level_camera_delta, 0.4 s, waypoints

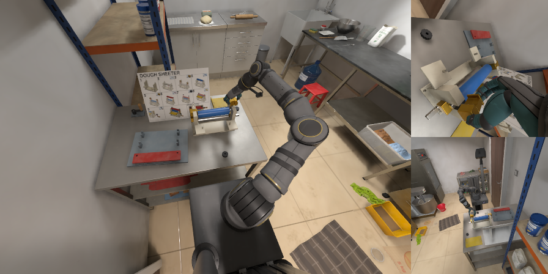R 148 501 590, 14 91 39, -97 21 -15, 34, tips 10 13 104, 19 60 105, 4 61 105. Base. Head -11 55. Camera 704, 0 82 57, 100 0 0

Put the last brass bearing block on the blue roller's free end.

R503506500500500500485t505536487i498479493m499487495 B500500500
